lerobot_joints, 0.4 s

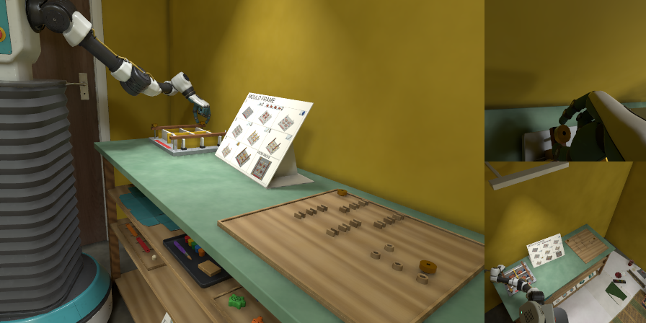R joints 24 42 56 1 -81 83, 388 -691 874, 0 0 -100, -20 -98 0, 17, tips 15 25 124, 21 69 126, 7 45 63, -10 42 56, -22 42 51. Torso joints 395. Base. Camera -1259 -631 1126, 95 -16 -27, -15 -99 5
{"j1.pos": 24.0, "j2.pos": 42.3, "j3.pos": 56.1, "j4.pos": 1.3, "j5.pos": -81.3, "j6.pos": 83.5, "grip.pos": 18, "thumb_x.pos": 14.6, "thumb_y.pos": 24.7, "thumb_z.pos": 124.2, "index_x.pos": 21.4, "index_y.pos": 69.0, "index_z.pos": 125.7, "middle_x.pos": 6.6, "middle_y.pos": 44.7, "middle_z.pos": 62.8, "ring_x.pos": -10.4, "ring_y.pos": 42.5, "ring_z.pos": 55.8, "little_x.pos": -22.0, "little_y.pos": 41.7, "little_z.pos": 50.7, "t1.pos": 395.2, "forward.pos": 0.0, "left.pos": 0.0, "turn_left.pos": 0.0}

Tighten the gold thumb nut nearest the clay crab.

{"j1.pos": 0.7, "j2.pos": 56.8, "j3.pos": 73.5, "j4.pos": 28.3, "j5.pos": -56.0, "j6.pos": 54.1, "grip.pos": 20, "thumb_x.pos": 14.7, "thumb_y.pos": 22.2, "thumb_z.pos": 124.2, "index_x.pos": 16.7, "index_y.pos": 70.8, "index_z.pos": 125.7, "middle_x.pos": 6.6, "middle_y.pos": 43.3, "middle_z.pos": 72.5, "ring_x.pos": -10.4, "ring_y.pos": 41.1, "ring_z.pos": 63.4, "little_x.pos": -21.3, "little_y.pos": 39.7, "little_z.pos": 56.9, "t1.pos": 395.2, "forward.pos": -0.1, "left.pos": 0.1, "turn_left.pos": 0.0}
